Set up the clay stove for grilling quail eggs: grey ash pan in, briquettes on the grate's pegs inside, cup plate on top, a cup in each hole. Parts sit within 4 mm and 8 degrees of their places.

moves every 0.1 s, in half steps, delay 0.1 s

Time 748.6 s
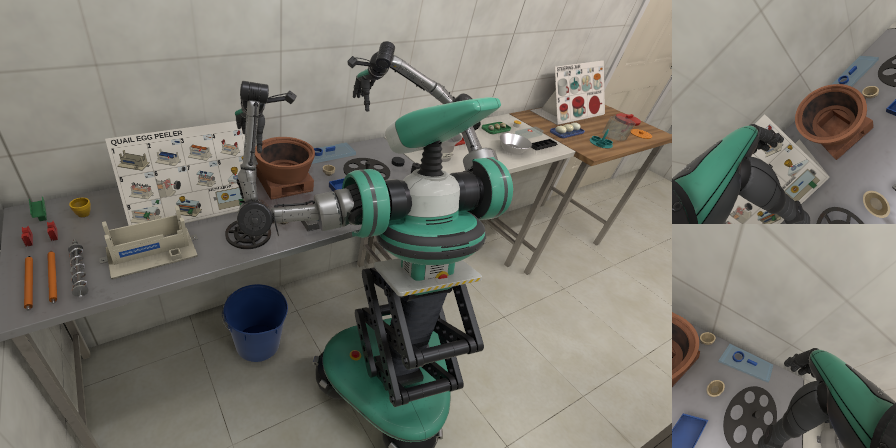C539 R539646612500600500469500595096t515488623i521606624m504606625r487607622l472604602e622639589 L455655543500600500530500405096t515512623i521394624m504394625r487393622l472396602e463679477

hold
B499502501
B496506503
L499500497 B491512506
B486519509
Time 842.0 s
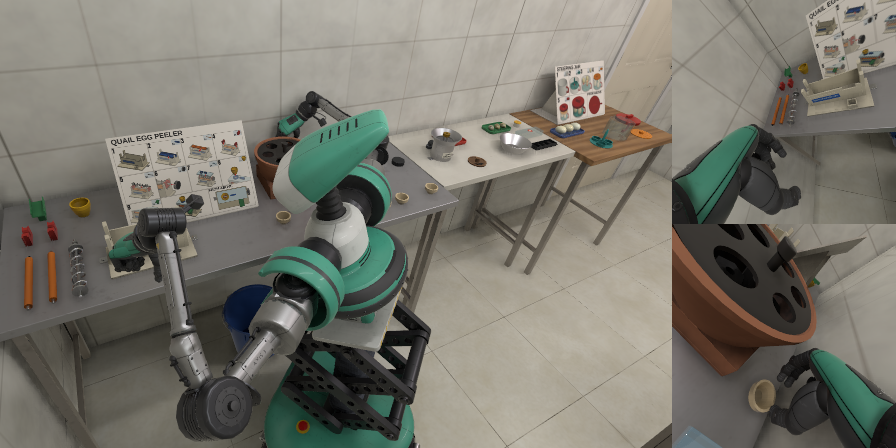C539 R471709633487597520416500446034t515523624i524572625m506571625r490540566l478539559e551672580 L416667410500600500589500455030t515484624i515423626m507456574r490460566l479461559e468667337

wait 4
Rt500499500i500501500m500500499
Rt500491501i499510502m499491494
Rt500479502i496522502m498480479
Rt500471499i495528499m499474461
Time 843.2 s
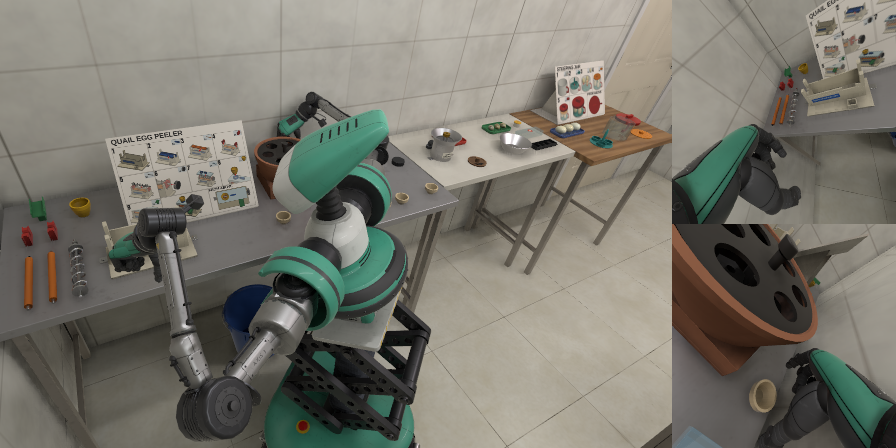C539 R471709633487597520416500446071t515489623i516605624m506543576r490540566l478539559e551672580 L416667410500600500589500455030t515484624i515423626m507456574r490460566l479461559e468667337

hold
Rm500501498
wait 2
R498510499t500509502i500490502
R498522499t500515502i500484502
R498532499t500506502i500494502
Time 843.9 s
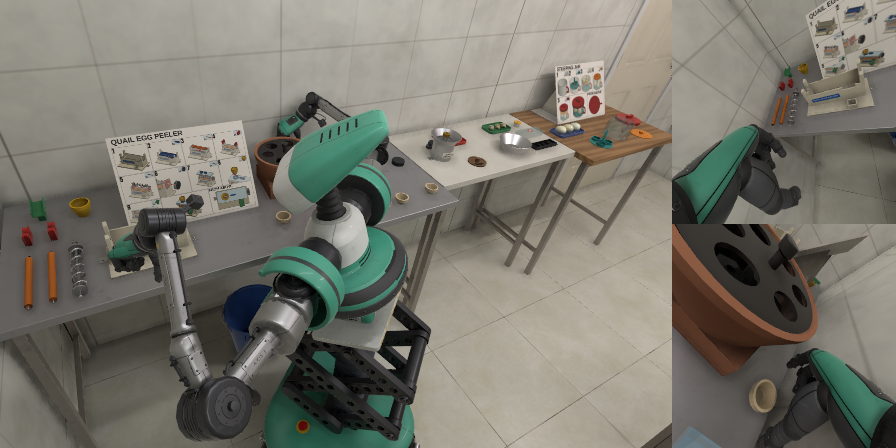C539 R470710633487597520416500446064t515493624i515599625m506544574r490540566l478539559e551672580 L416667410500600500589500455030t515484624i515423626m507456574r490460566l479461559e468667337

R501536498t500508501i500493501m500500499r500500498l501500499
R501532498t500501499i500498499m500500501r501500500l501500500
R500522500t500506499i500496499m500500501
Rt500499499r500500501l500500501
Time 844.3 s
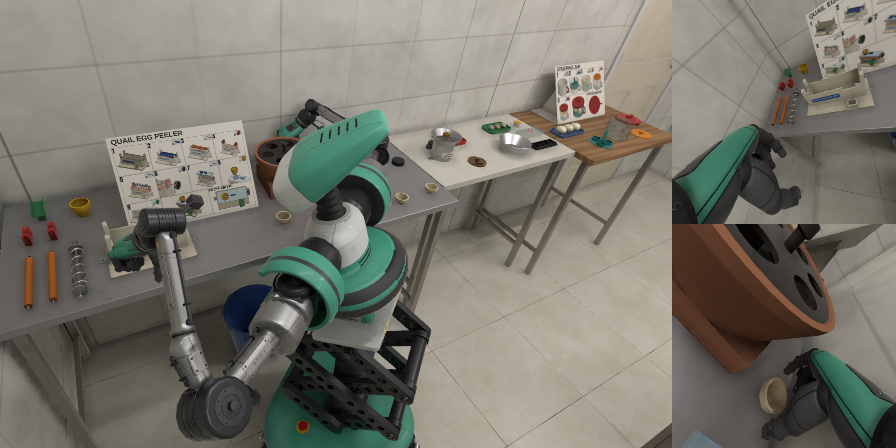C539 R470717633487597520416500446050t515502625i515590626m506544574r490540566l479539559e552673579 L416667410500600500589500455030t515484624i515423626m507456574r490460566l479461559e468667337

R500502500t500502500i500498500
Rt500504500i500494500m500500499r499500500
Rt500512500i500488500m500500497r500500497l500500498
Rt500499500i499500500m500500499r500501500l501500500
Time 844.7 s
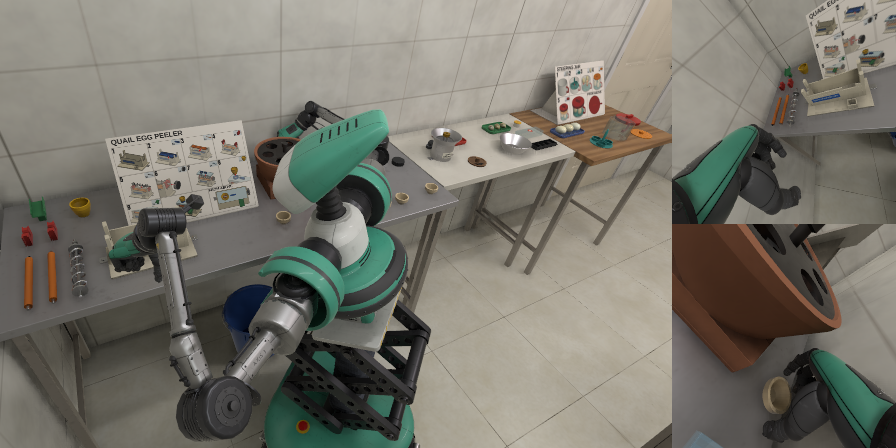C539 R470718633487597520416500446045t515505625i515586626m506544574r490540566l479539560e552673579 L416667410500600500589500455030t515484624i515423626m507456574r490460566l479461559e468667337

Rt500497500i500505500m500500501r500500501
R500500500l500500501
hold
hold
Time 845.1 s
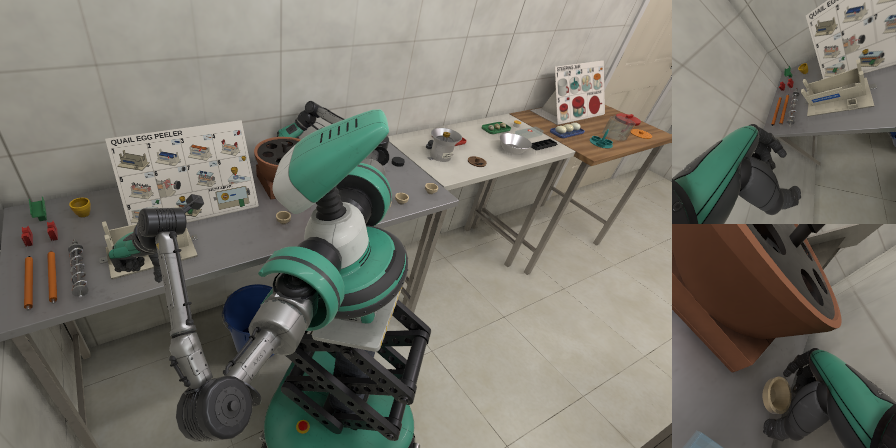C539 R470718633487597520416500446047t515504625i515589626m506544574r490540566l479539560e552673579 L416667410500600500589500455030t515484624i515423626m507456574r490460566l479461559e468667337

hold
Rt500503500i500496500
hold
Ri500496500
Rt500502500i500496500
Rt500502500i500496500
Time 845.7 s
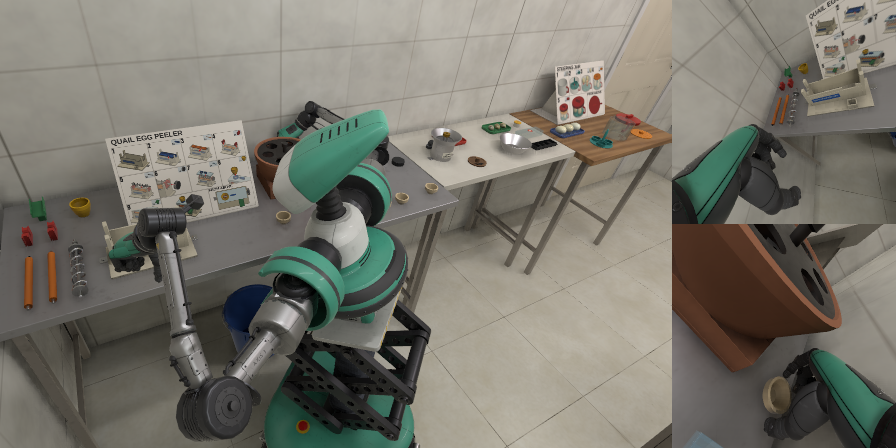C539 R470718633487597520416500446041t515507625i515584626m506544574r490540566l478539560e552673579 L416667410500600500589500455030t515484624i515423626m507456574r490460566l479461559e468667337

Rt500502500i500496500
Rt500503500i500496500
Ri500495500
Rt500503500i500495500
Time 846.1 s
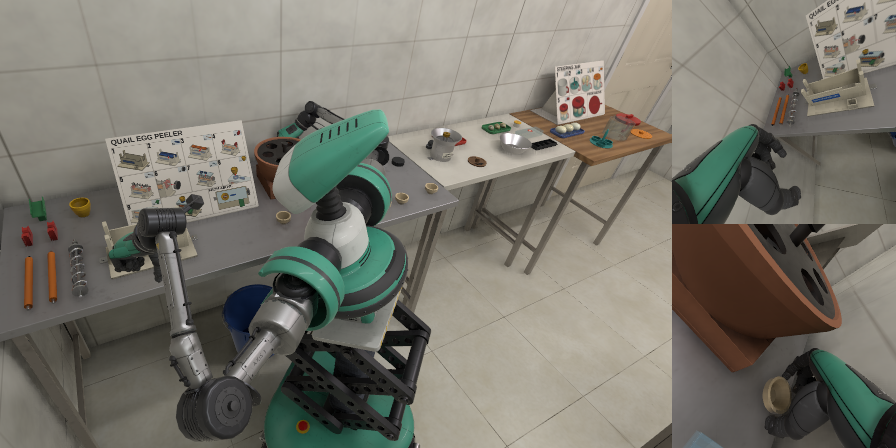C539 R470718633487597520416500446036t515510625i515578626m506544574r490540566l478539560e552673579 L416667410500600500589500455030t515484624i515423626m507456574r490460566l479461559e468667337

Rt500503500i500495500
Rt500504500i500494500
Rt500504500i500494500
Rt500502499i500497499
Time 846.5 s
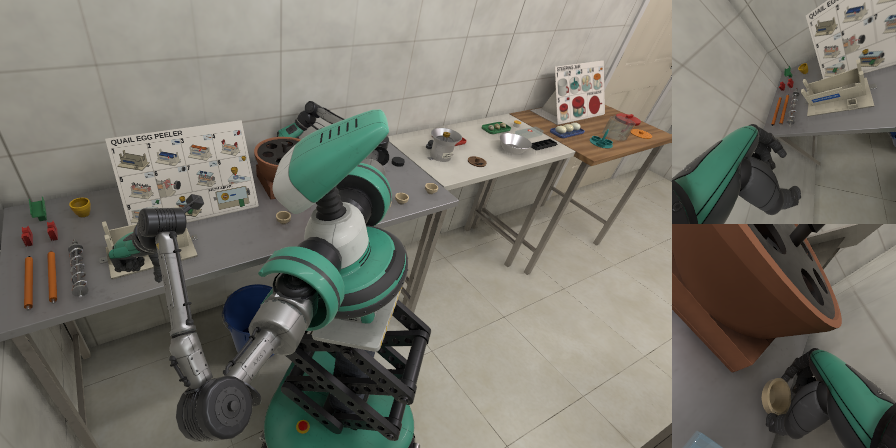C539 R470718633487597520416500446031t515513625i515573626m506544574r490540566l478539560e552673579 L416667410500600500589500455030t515484624i515423626m507456574r490460566l479461559e468667337

Rt500508499i500493498m500500498r500500498l500500499
Rt501513498i501488497m500500497r500500497l501500497
Rt501515498i501486497m500500497r500500497
R500490500t501516498i502485497m500500497r500500497l501501497
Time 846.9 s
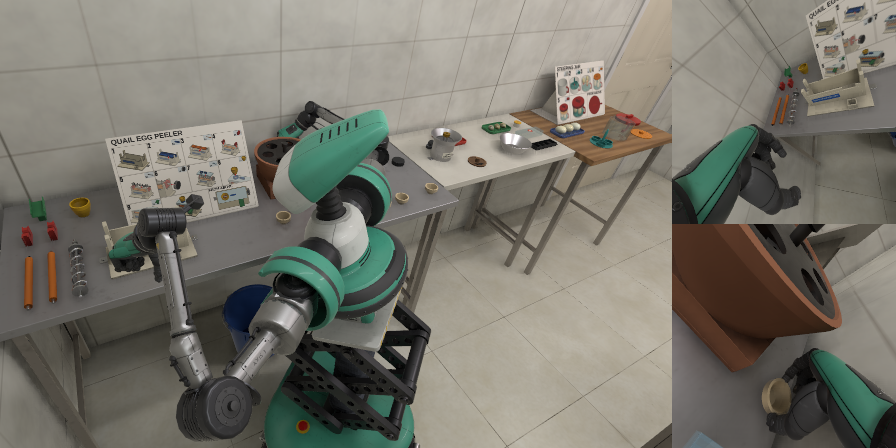C539 R470718633487597520416500446029t515514624i515572625m506544572r490540564l479539557e552673579 L416667410500600500589500455030t515484624i515423626m507456574r490460566l479461559e468667337

R500476500m500500497r500500497
R501458498m500500497r500500497l501500498
R503442499m500500497r500500497l500500498
R502430496
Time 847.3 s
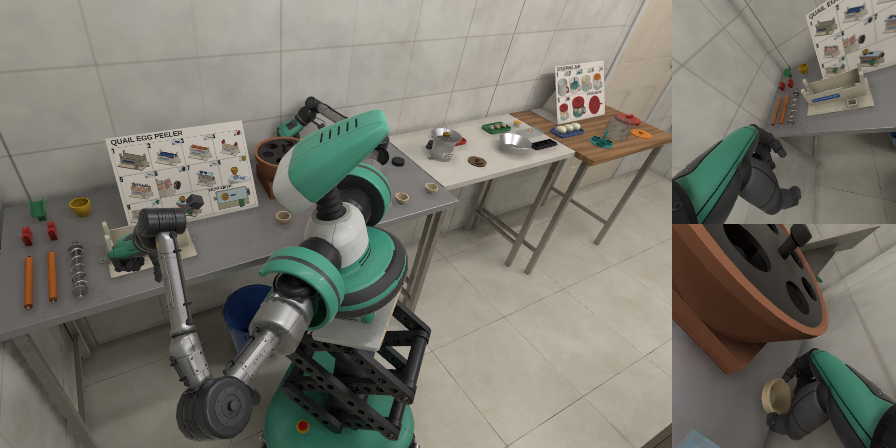C539 R471710633487597520416500446029t515514624i516572625m506544568r490540560l479540554e552672579 L416667410500600500589500455030t515484624i515423626m507456574r490460566l479461559e468667337

R501422494m500500497r500501497l500500498
R504418488500502500500
R505414482m500500497l500501498
R506412472500504500500
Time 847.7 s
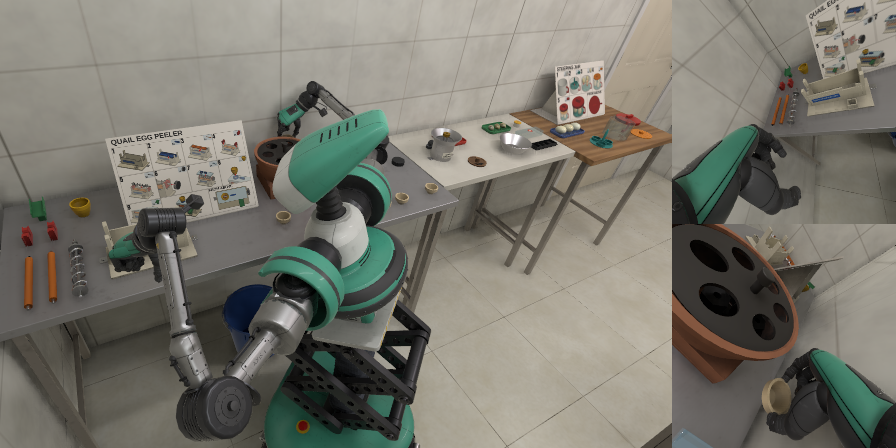C539 R471693631487597521416500446029t515514624i516572625m506544565r490541558l479540552e550670580 L416667410500600500589500455030t515484624i515423626m507456574r490460566l479461559e468667337

R506410455500506500500m500501498r500501499
R508422438498508499500
R507444422498510499500
R508476421500510500500r499501499l500501499
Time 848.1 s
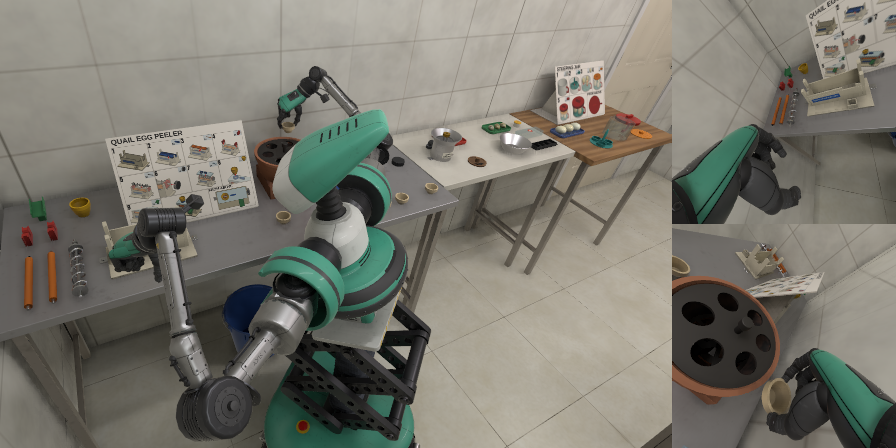C539 R472677618489597521413500451029t515514624i516572625m506545563r490542557l478541551e555669579 L416667410500600500589500455030t515484624i515423626m507456574r490460566l479461559e468667337

R510504430500510500500e552506487
R507520447e542510488
R503522468497504501500e527508492
R499516484e516504495
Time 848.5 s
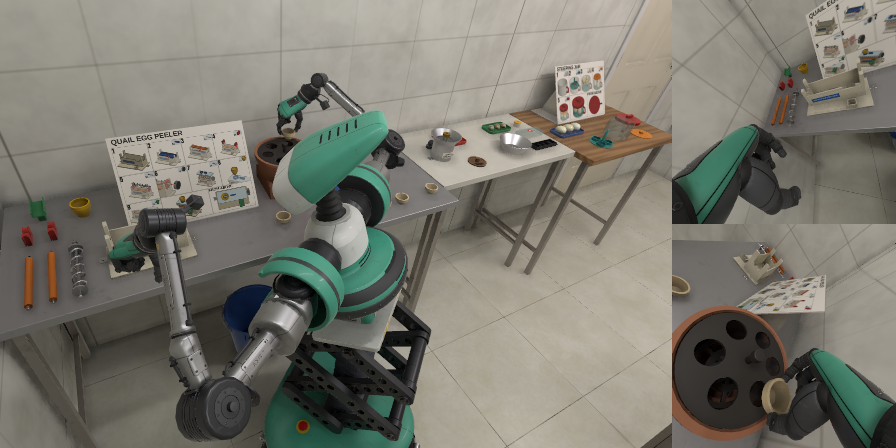C539 R473679607490597522410500456030t515514624i516572625m506545563r490542556l478542551e564671576 L416667410501600500589500455030t515484624i515423626m507456574r490460566l479461559e468668337

Re505502498
hold
hold
hold
R497510501
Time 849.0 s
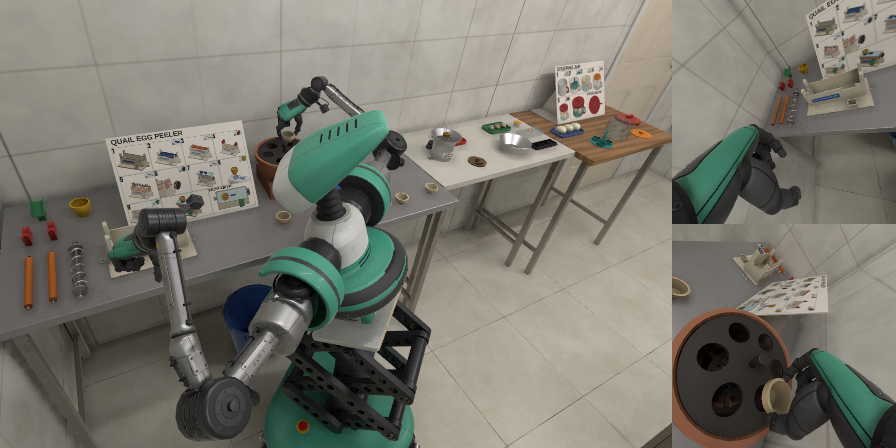C539 R473680606490597522410500457030t515514624i516572625m506545563r490542556l478542551e565671575 L416667410500600500589500455030t515484624i515423626m507456574r490460566l479461559e468668337

R496518503
R496524503
R497524501
R500522500
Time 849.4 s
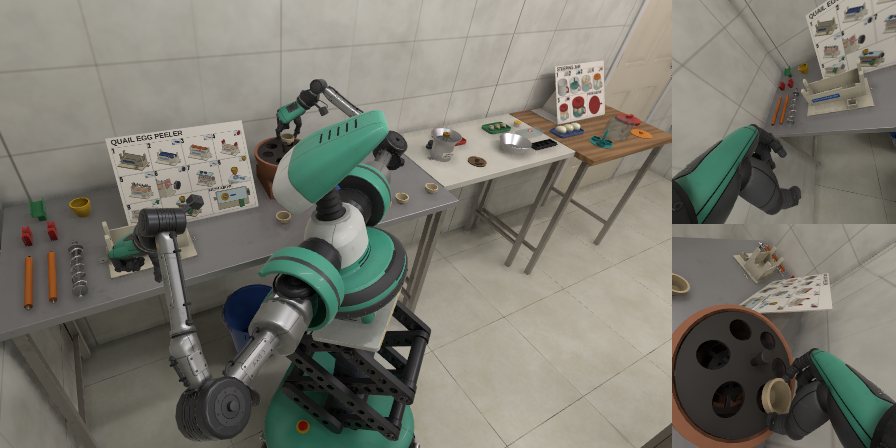C539 R473684606490597521410500457030t515514624i516572625m506545563r490542556l478542551e566671575 L416667410500600500589500455030t515484624i515423626m507456574r490460566l479461559e468668337

R502516501
R502508501
hold
R501500498
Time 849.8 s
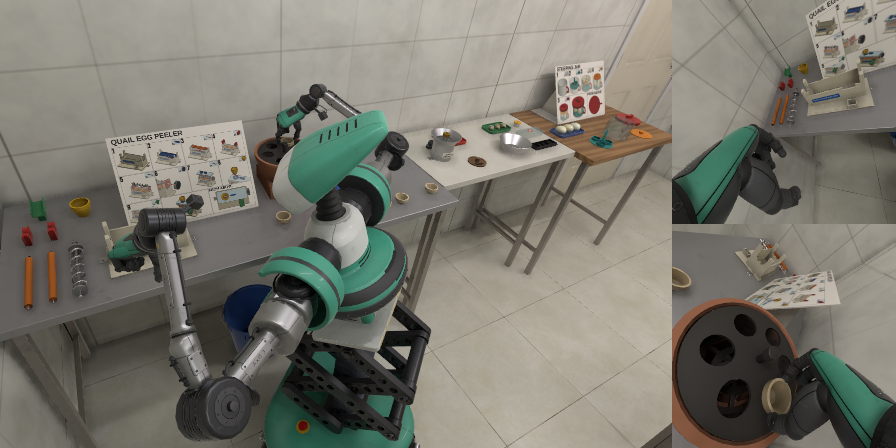C539 R473687606490597522410500456030t515514624i516572625m506545563r490542556l478542551e567671574 L416667410500600500589500455030t515484624i515423626m507456574r490460566l479461559e468668337

hold
R500500500501500498500t501512499i501489498r500501500
Rt500504500i500496500
Rt500499500i500501500r500499500
Rt500499500i500501500r500499500
